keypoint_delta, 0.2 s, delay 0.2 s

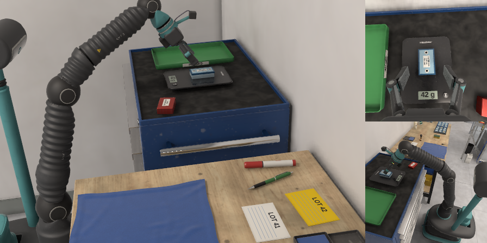R 2 559 1570, 57 82 8, 14 0 -99, 78. Camera 1605, -3 45 89, 100 6 0

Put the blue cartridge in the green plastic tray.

R522536501500499501500500501
